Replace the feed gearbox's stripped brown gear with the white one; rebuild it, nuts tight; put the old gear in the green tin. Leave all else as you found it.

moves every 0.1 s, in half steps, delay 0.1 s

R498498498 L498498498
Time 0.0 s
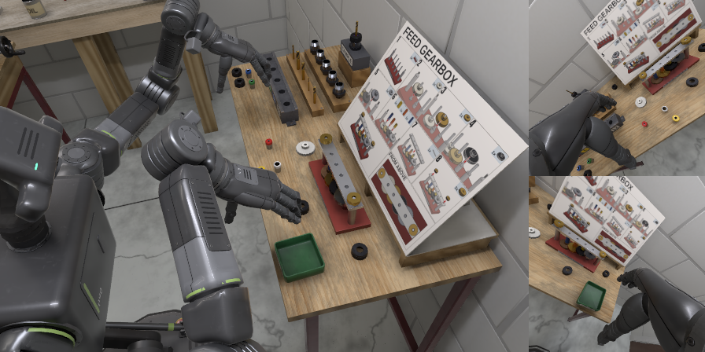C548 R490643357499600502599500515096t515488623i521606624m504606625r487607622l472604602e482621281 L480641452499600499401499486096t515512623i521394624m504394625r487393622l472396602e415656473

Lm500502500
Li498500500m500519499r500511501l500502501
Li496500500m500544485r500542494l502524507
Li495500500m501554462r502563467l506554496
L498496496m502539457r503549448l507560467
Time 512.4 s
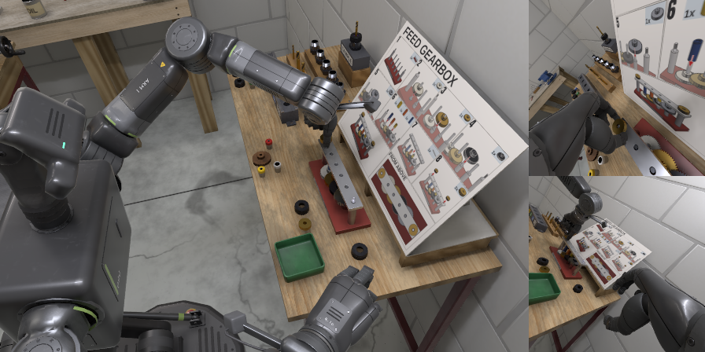C548 R525654319529586541554450568051t515514624i523579626m506579625r490540566l479539559e454650224 L529668432500600499488499401013t516473624i515435626m507456569r490460561l479461556e456607444

L496498500500546500500m500500497l500499498e473496534
L496498500498550500500m500500497r500499498e471500538
L496498500498550500500t499493498i502511497l500499499e469504541
L496498500500550498500t498492498i502513497m500499498r500499499l500499499e471506540
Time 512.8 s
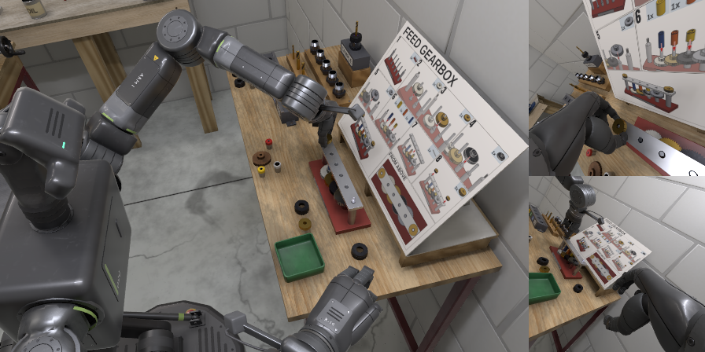C548 R525654319529587541554450568051t515514624i523579626m506579625r490540566l479539559e454650224 L529668431500600499455499411014t517473624i515434626m507456565r490460558l479460553e450606451

L498498498500550498500t499490497i502514496r500499499l500499499e471510540
L500498500500492500500i502515496l500499499e507500491
Lt499490498r499499499
Lt500489497i502512496r499499499
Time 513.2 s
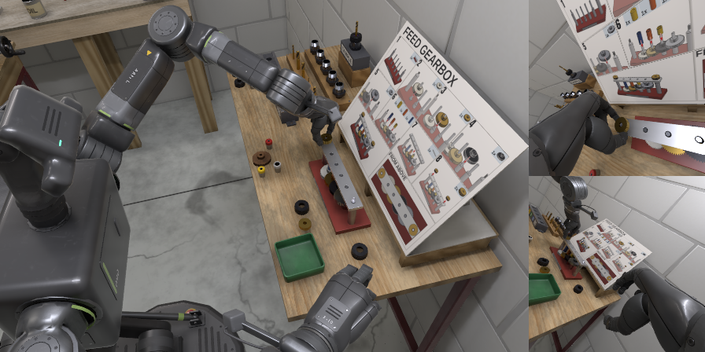C548 R524654320530587541554450568051t515514624i523579626m506579625r490540566l479539559e454650224 L528668431500600499438499422013t516473624i515436626m507455563r490458557l478459552e446606456

hold
Lt504489497r500499499
L498498500500500500500i502513496
Lt504489497
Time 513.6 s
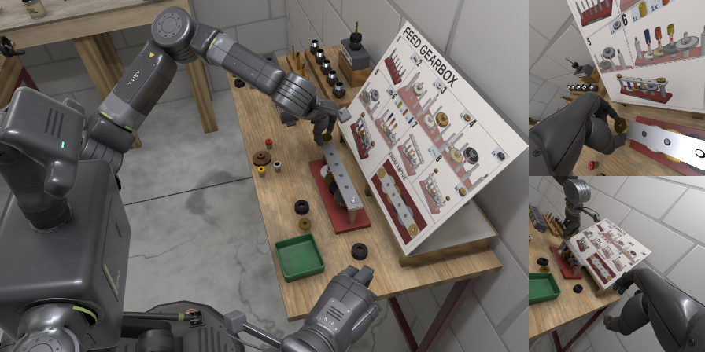C548 R525654319529586541554450568051t515514624i523579626m506579625r490540566l479539559e454650224 L528668431499600500443499418013t514473624i515435625m507455563r490457556l478458551e447606454

hold
hold
L502498498498498498500t503490498i502511497
L502496496t501496499i500505499
L504496496498500498500t500501500i500499500
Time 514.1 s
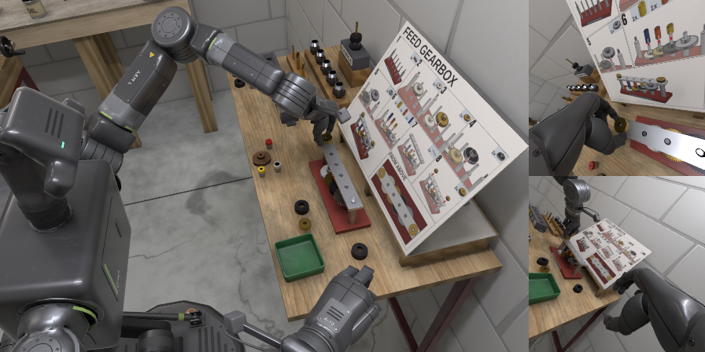C548 R525654319530586541554450568051t515514624i523579626m506579625r490540566l479539559e454650224 L528668431499600500442500418012t515472624i515435625m507455563r490457556l478458551e447606454

L504496496498500498500t500501500i500499500
Lt501502500i500499500
L500496498t501502500i500499500
Lt501504500i500497500
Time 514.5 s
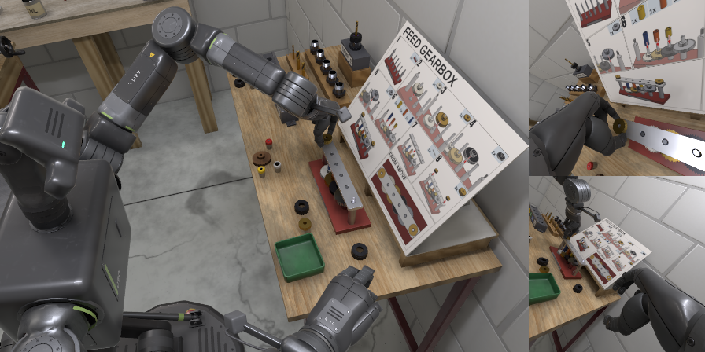C548 R525654319529586541554450568051t515514624i523579626m506579625r490540566l479539559e454650224 L529668431500600499442499418016t514474624i515432626m507455563r490457556l478458551e447606454

Lt500503500
Lt500501500m500500501r500500501
Li500498499m500501505r500501502l500502504
Lt500500501m499502507r500502506l500501503
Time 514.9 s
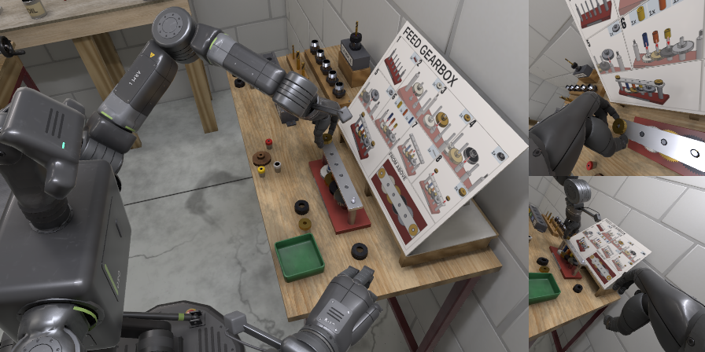C548 R525654319529586541554450568051t515514624i523579626m506579625r490540566l479539559e454650224 L529668430500600499442499418021t515478624i515429626m507455563r490457556l478458551e447606454

Lt500501501m499501507r500501504l501501506
Lm500500505l501501504
Li500500501m500500502r500502503l501501504
Lt500496500i500501501m500500503r500501505
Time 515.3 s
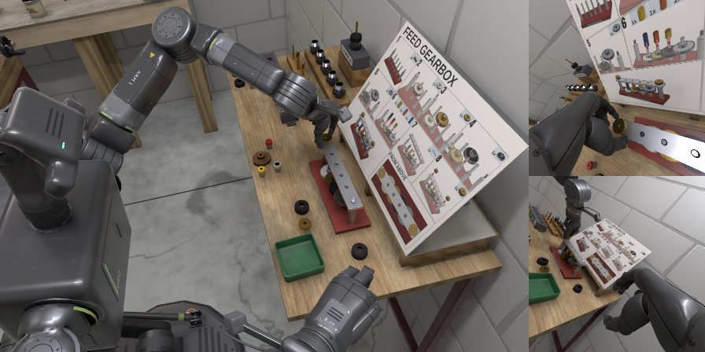C548 R525654319529586541554450568051t515514624i523579626m506579625r490540566l479539559e454650224 L529668430500600499443499418021t515478625i515427625m506457572r490459561l479460557e447606454

Lt500494500i500505500
Lt500494500i500507500
L500498502t500495500i500507500
Lt501500500i500506500
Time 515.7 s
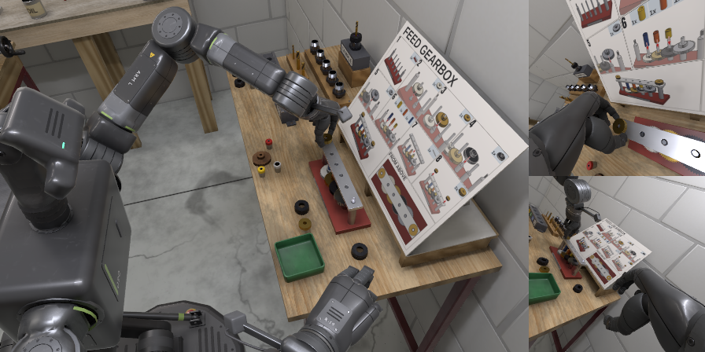C548 R525654319529586541554450568051t515514624i523579626m506579625r490540566l479539559e454650224 L529668430500600499443499418015t515474625i515431626m506457574r490460566l479461559e447606454

Lt501495499i501505499
L498498500t502487497i502510497m500500498r500500498l500500498
L498498500500502500500t502481494i503515495m500500497r500500497
L498498500500504500500t502480494i503516495m500500497r500500497l501500497
L498498500500508500500i502517494m500500497r500500497
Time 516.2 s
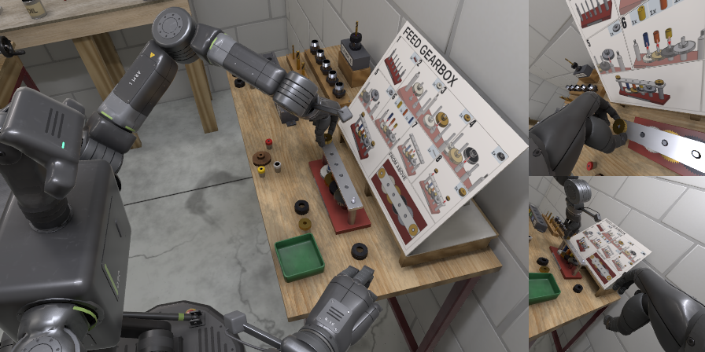C548 R525654319529586541554450568051t515514624i523579626m506579625r490540566l479539559e454650224 L529668431500600499442499418013t515473625i515434626m506457573r490460564l479461558e447606454

L498498500500514500500m500500497r500500497l501499498
L498496502500518498500t501486497i501512497m500500497r500500497l500500498
L498496502500522498500t501487497m500500497r500500497l500500498
L498496500500524500500t501485496m500500497l500500498
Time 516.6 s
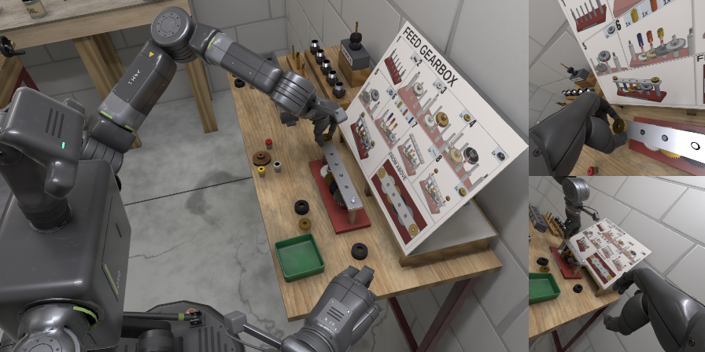C548 R525654319529586541554450568051t515514624i523579626m506579625r490540566l479539559e454650224 L529668430500600499435499424012t515473624i515434625m506456569r490460561l479460555e445607456

L498498500500528500500i502513496m500500497r500499497l500499498
L498498500500534500500i502514496m500500497l500499498
L496496500498538500500e478510526
L498496500498540500500t500485496m500499498r500499499l500499499e476510526
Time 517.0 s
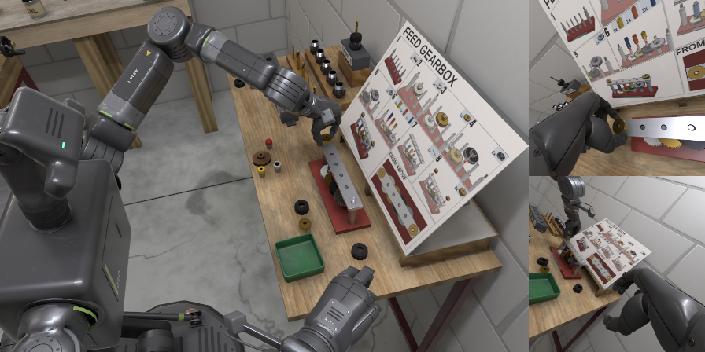C548 R525654319529586541554450568051t515514624i523579626m506579625r490540566l479539559e454650224 L529668430500600500421499439012t516472624i515434625m507456565r490459557l479460552e442609461

L498498500500542500500e478514526
L498498500500542500500e480518526
L498498500500542500500r499499499e482520526
L498498500498542498500e484520523
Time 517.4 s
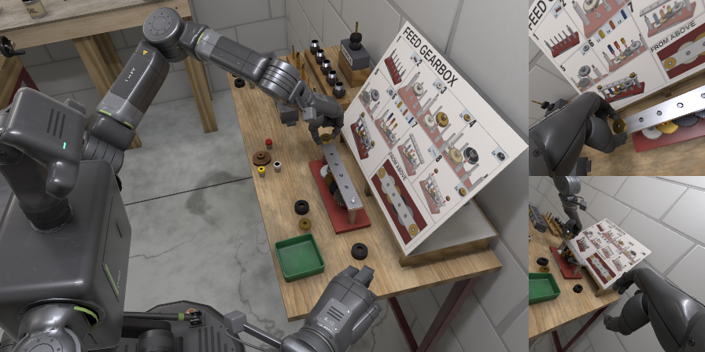C548 R525654319529586541554450568051t515514624i523579626m506579625r490540566l479539559e454650224 L528668429499600499407499462013t516472624i515434625m507455563r490459557l478459551e437612466

L498498500498542498500
L498498500500542500500
L498498500500540500500
L498498500500542500500
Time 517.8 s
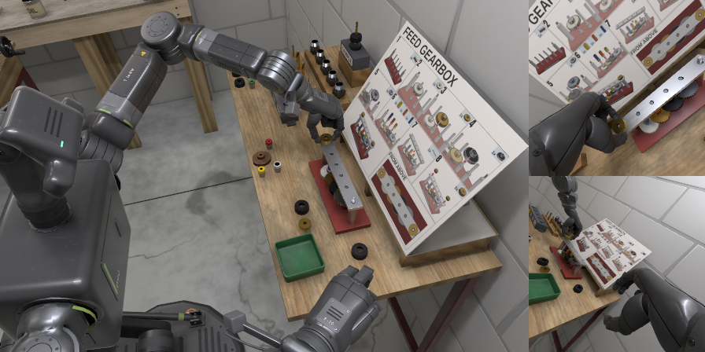C548 R525654319529586541554450568051t515514624i523579626m506579625r490540566l479539559e454650224 L528668429499600499400499497013t516472624i515434625m507455563r490458556l478459551e434616470

L498498500500542500500
L498498500500542500500
L498498500500542500500
L498498500500542500500
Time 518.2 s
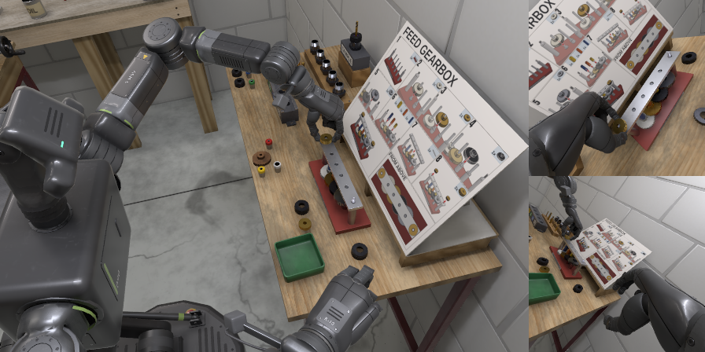C548 R525654319529586541554450568051t515514624i523579626m506579625r490540566l479539559e454650224 L527668428499600500404499527013t516472624i515434625m507455563r490458556l478459551e433621473

L496498502500542500500e510516499
L496498502500542500500e512512497
L498498500500542500500t499485496i503516496r500499500
L498498500500542500500t499483495i503518495
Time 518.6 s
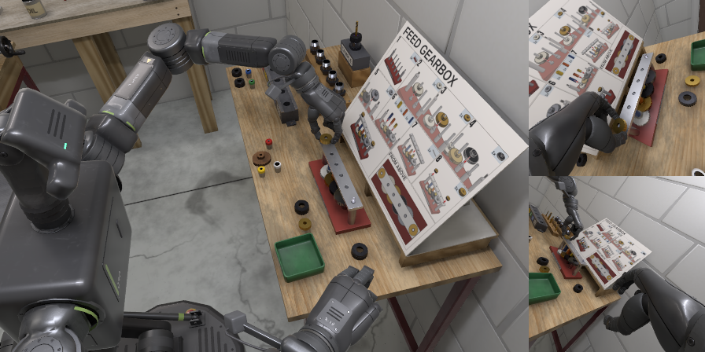C548 R525654319529587541554450568051t515514624i523579626m506579625r490540566l479539559e454650224 L527668428499600500416499555012t516472624i515433625m507455563r490458556l478459551e435625473

L498498502500542500500
L498498502500540500500
L498498500500540500500
L498498500500536500500
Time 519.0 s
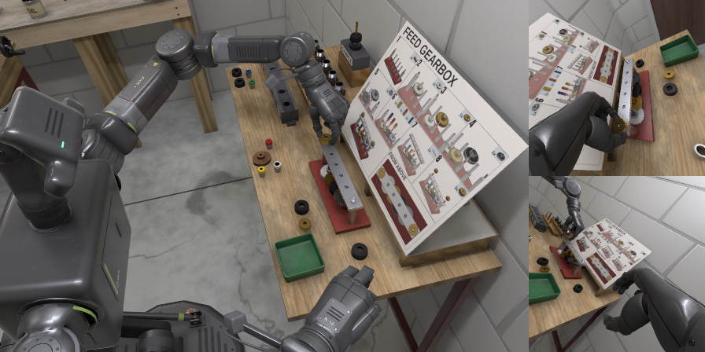C548 R525654319529586541554450568051t515514624i523579626m506579625r490540566l479539559e454650224 L526668429499600500434499575012t516471624i515433626m507455563r490457556l478459551e439628471

L498498502500532500500
L498496500500528500500
L498496500500524500500t499483495i503519494e517498485
L498498500500518500500
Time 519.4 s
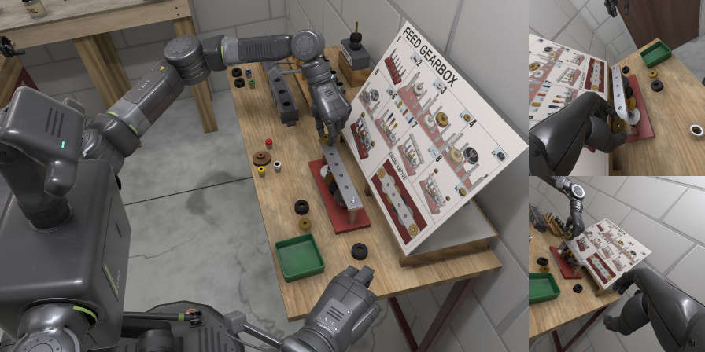C548 R525654319529586541554450568051t515514624i523579626m506579625r490540566l479539559e454650224 L526668429499600500455499589012t516471624i515433626m507455563r490457556l478459551e444630469

L496498500500514500500
L496498500500510500500
L498498500500506500500
hold
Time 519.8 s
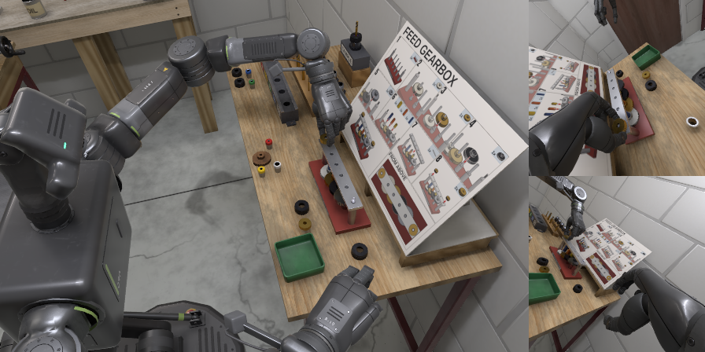C548 R525654319529586541554450568051t515514624i523579626m506579625r490540566l479539559e454650224 L525668429499600500468500595012t515471624i515434626m507455563r490457556l478459551e447630467

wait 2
Lt499491498i501510498
L498498500500498500500t500499500i500501500
Lt500501500i500499500
L498498502502496500500t500501500i500499500
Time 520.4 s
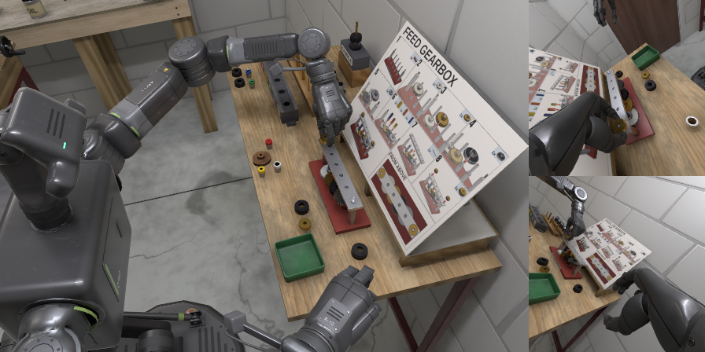C548 R525654319529586541554450568051t515514624i523579626m506579625r490540566l479539559e454650224 L525668429499600500468500595014t516473625i515432626m507455563r490457556l478459551e447630467

L498498502502492500500t500502500i500498500
L496498500500484500500t500503500i500498500
L496498500500468500500t500505499i501495499m500501504r500501502l500501501
L496498500500448500500t500504500m500502507r500502506l501502505
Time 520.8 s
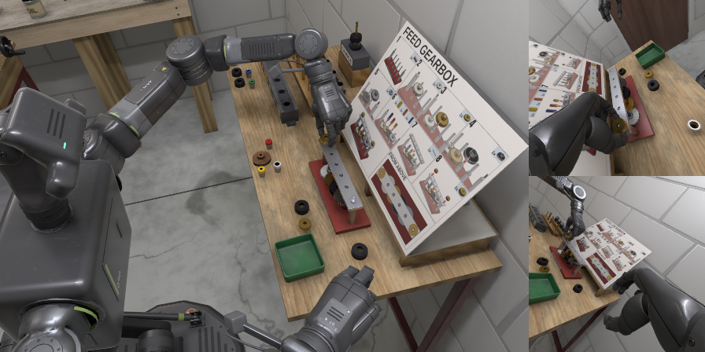C548 R525654319529586541554450568051t515514624i523579626m506579625r490540566l479539559e454650224 L525668429499600501462499592017t515475625i515430626m507455563r490457556l478459551e445630468

L498498500500430500500m500501508r500501505e454478528
L498498500500420498500i499500500m500500506e454468522
L498498500500416498500i500501500m500499504r500500502l500500502e461462513
L498500498500414500500r500500502
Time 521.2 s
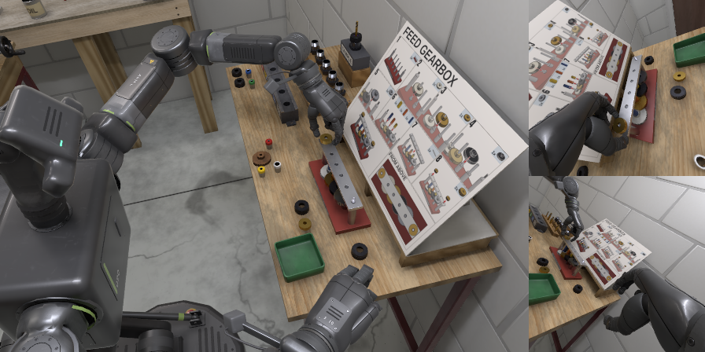C548 R525654319529586541554450568051t515514624i523579626m506579625r490540566l479539559e454649224 L526668429499600500419499559022t515479625i515426625m507457572r490459562l479461556e436626473

L500494498500416500500r500500502l500500502
L498496498500414500500m500500501r500500502l500500502
L498496498500414498500e512452471
L498496498500412498500e525450458
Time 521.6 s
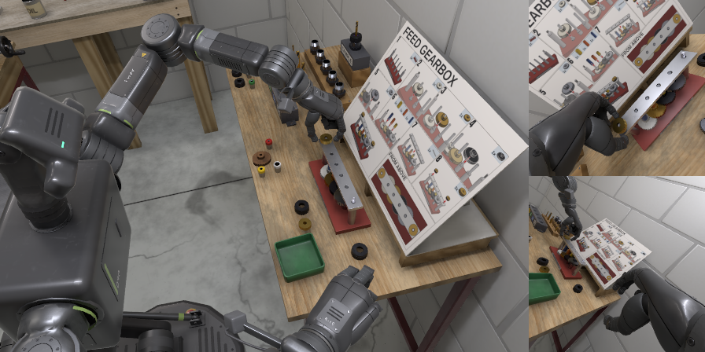C548 R525654319529586541554450568051t515514624i523579626m506579625r490540566l479539559e454650224 L528668429498600499400498500022t515479625i515427625m507456574r490459564l478461559e433617471

L500496500500412500500r500501501e536456449
L500498500500412500500e546472446
L500498500500420500500e548490454
L500498498500432500500
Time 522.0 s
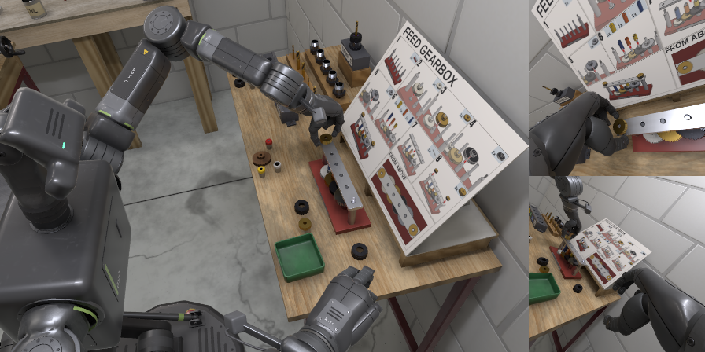C548 R525654319529586541554450568051t515514624i523579626m506579625r490540566l479539559e454650224 L529668430500600499419499441022t515479625i515427625m507457574r490460566l478461559e440609462

L498498498500452502500
L498502498500470502500
L498500500500484500500
hold
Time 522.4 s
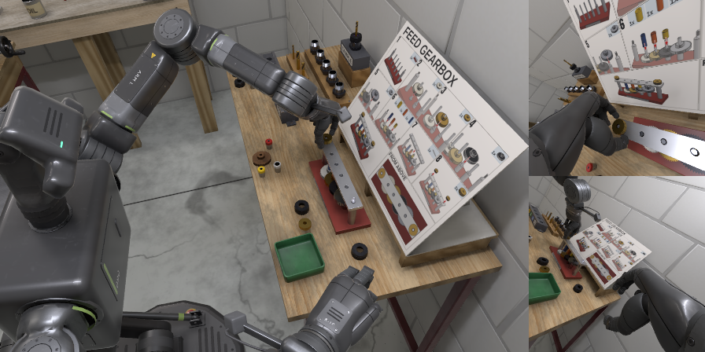C548 R525654319529586541554450568051t515514624i523579626m506579625r490540566l479539559e454650224 L529668430500600499442499418022t515479625i515427625m507457574r490460566l478461559e447608455

hold
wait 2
Lt500495500i500503501
Lt500494500
Lt500494500i500505500
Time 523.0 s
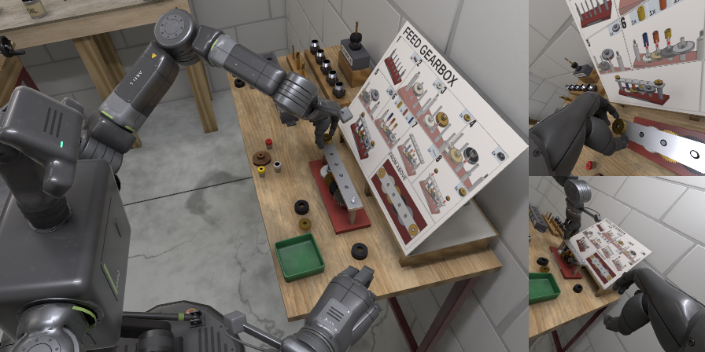C548 R525654319529586541554450568051t515514624i523579626m506579625r490540566l479539559e454650224 L529668430500600499443499418021t515478625i515428625m507457574r490460566l478461559e448608455

Lt500494500i500507500
Lt500494500i500506500
Lt500493499i499501499
Lt501491497i501509497m500500499
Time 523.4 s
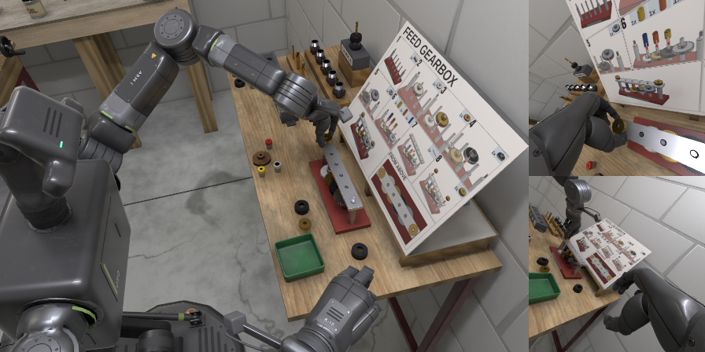C548 R525654319529586541554450568051t515514624i523579626m506579625r490540566l479539559e454650224 L529668430500600499443499418014t515473625i515433626m507457574r490460566l478461559e448608455

Lt502481494i503519494m500500497r500500497l501500498
L498498502t503473490i505527490
Lm500500497r500500497l501500497
Lm500500497r500500497
Li499524491m500500497l500500498
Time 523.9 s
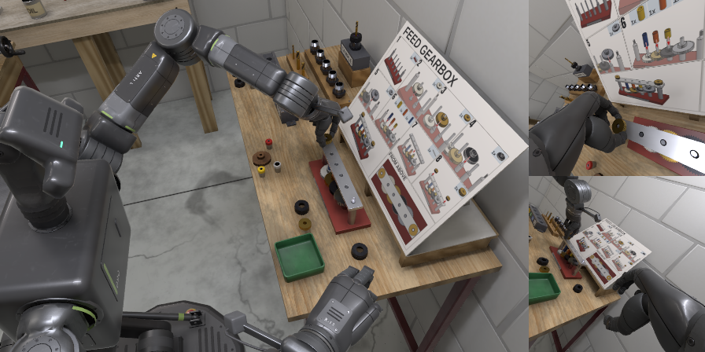C548 R525654319529586541554450568051t515514624i523579626m506579625r490540566l479539559e454650224 L529668430500600499443499418011t516471624i521435625m507456571r490460563l479461557e448608455

Lm500500497r500500497l500500498
hold
Lt504479493i499519493m500500497r500499497l500499498
Lt504487496i498512496m500500497l500499498
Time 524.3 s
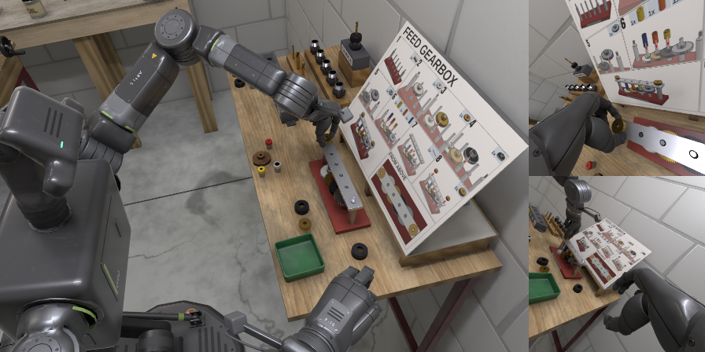C548 R525654319529586541554450568051t515514624i523579626m506579625r490540566l479539559e454650224 L529668430500600499443499418011t514471624i519435625m507456567r490460559l479461554e448608455

Lm500500497r500499498l500499498
Lt503484495i501515496m500499498r500499498
Lt503481494i503517495l500499499
Lt502478493i503520493m500499499r500499499
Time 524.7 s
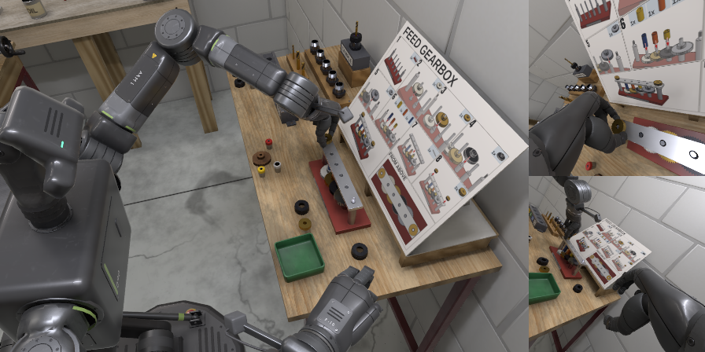C548 R525654319529586541554450568051t515514624i523579626m506579625r490540566l479539559e454650224 L529668430500600499443499418012t516472624i515434625m507456564r490459557l479459552e448608455

L496496502500502500500t502476492i504523492r500498499
L498496502500506500500t501479493i503520493
L498496502500510500500t501477492i503522492
L498496502500514500500
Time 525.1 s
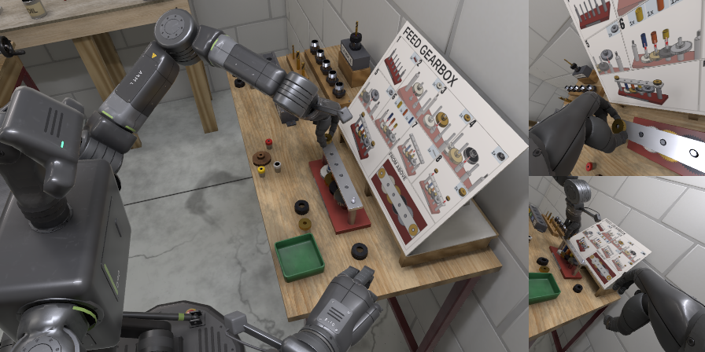C548 R525654319529586541554450568051t515514624i523579626m506579625r490540566l479539559e454650224 L529668430500600499442499419012t517471624i516435625m507455563r490457556l478458551e447608455

L496496502500518500500
L496496504500520500500t500474491i504524491
L498496502500520500500
L498496502500518498500
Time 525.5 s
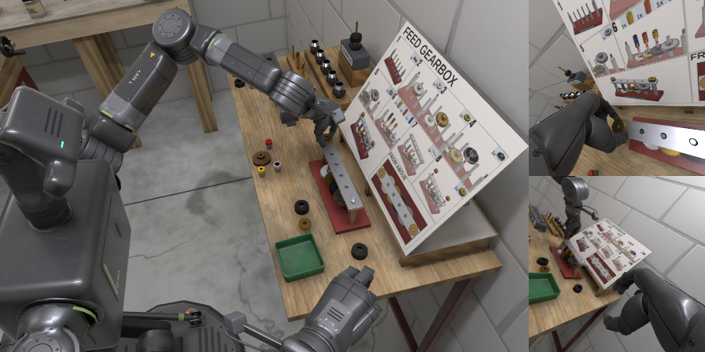C548 R525654319529586541554450568051t515514624i523579626m506579625r490540566l479539559e454650224 L529668430500600499432499427012t518471624i515435625m507455563r490457556l478458551e445609458

L496496502500518498500t498474491i504525491
L496496502500520500500
L498496502500520500500
L496496502500520500500
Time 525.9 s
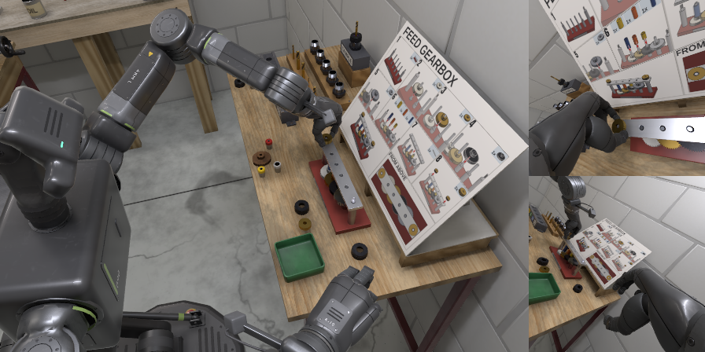C548 R525654319529586541554450568051t515514624i523579626m506579625r490540566l479539559e454650224 L529668429500600499422499437011t518471624i515434625m507455563r490457556l478458551e443610461

L496496502500520500500e487502511
L496498502498520500500t497475491i505526490e487502511
L496498502498520500500
L496496502500520500500
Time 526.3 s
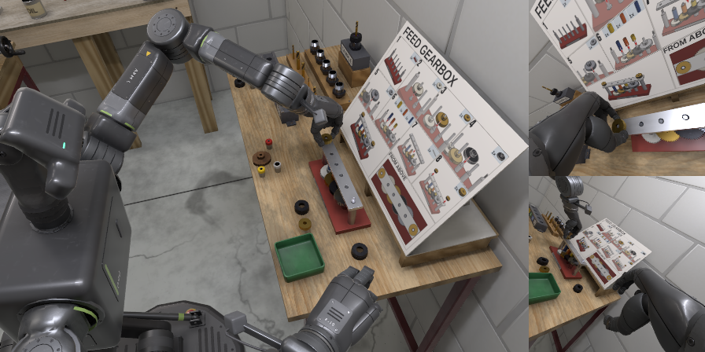C548 R525654319529586541554450568051t515514624i523579626m506579625r490540566l479539559e454650224 L529668429499600499415499447011t518471624i515434625m507455563r490457556l478458551e440611463

L498498502500518498500
L498498502500518498500
L498496502500518500500
L498496502500514500500
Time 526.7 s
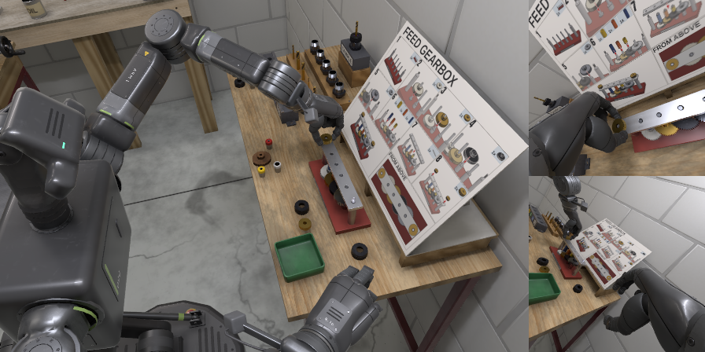C548 R525654319529586541554450568051t515514624i523579626m506579625r490540566l479539559e454650224 L528668429500600499408500460011t518471624i518434626m507455563r490457556l478458551e438613466

L498496502500510500500
L498496502500508500500
L498496502498506500500
L498496502498506500500
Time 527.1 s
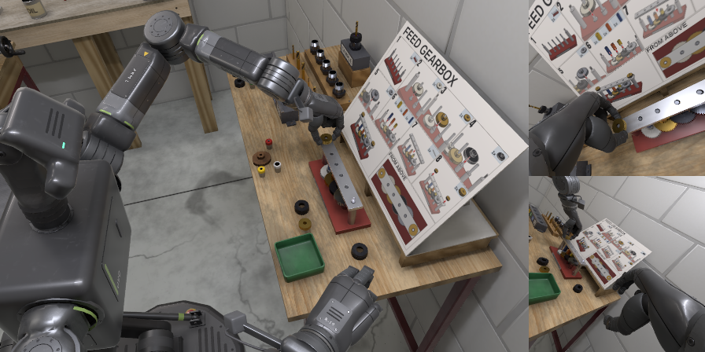C548 R525654319529586541554450568051t515514624i523579626m506579625r490540566l479539559e454650224 L528668429499600500405499468012t518471624i518434626m507455563r490457556l478458551e437614467

L498496500500508500500
L498498500500508500500
L498498500500506500500
L498496500500506500500
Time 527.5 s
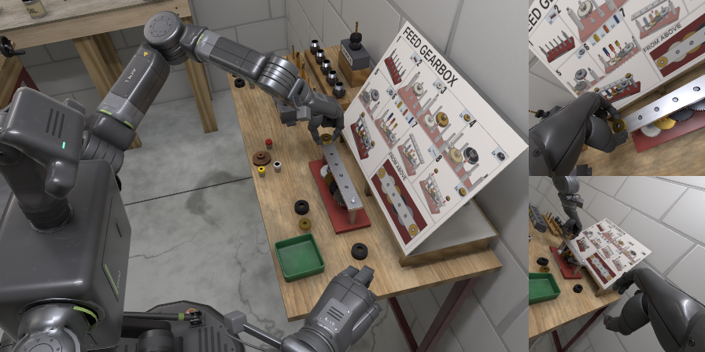C548 R525654319529586541554450568051t515514624i523579626m506579625r490540566l479539559e454650224 L528668429499600499404499472011t518471624i518434626m507455563r490457556l478458551e437614468

L498496500500508500500
L498498500500508498500
L498498500500508498500
L498496500500506500500
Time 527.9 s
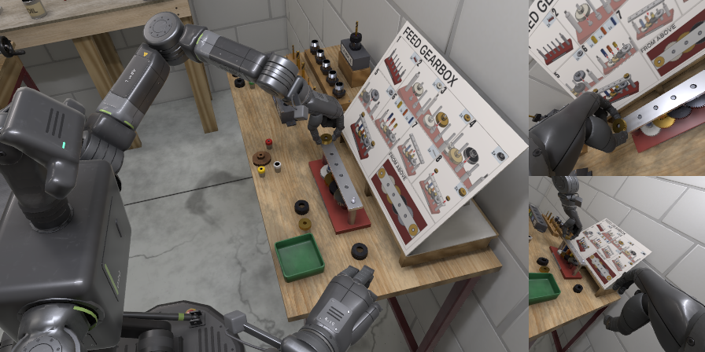C548 R525654319529586541554450568051t515514624i523579626m506579625r490540566l479539559e454650224 L528668429499600499403499476012t518471624i518434626m507455563r490457556l478458551e436615469

L498496500500506500500
L498498500500508500500
L498498500500508500500
L498496500500508500500t497475491
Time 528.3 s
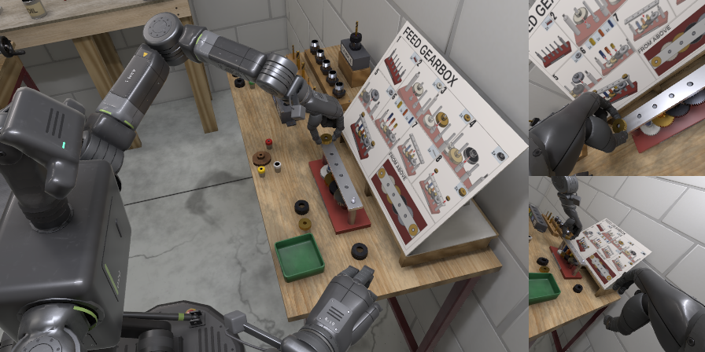C548 R525654319529586541554450568051t515514624i523579626m506579625r490540566l479539559e454650224 L528668429500600499402500481011t518471624i518434626m507455563r490457556l478458551e436616469

L498496500498508500500
L498498500498508500500
L498498500500506500500
L498496500500506500500
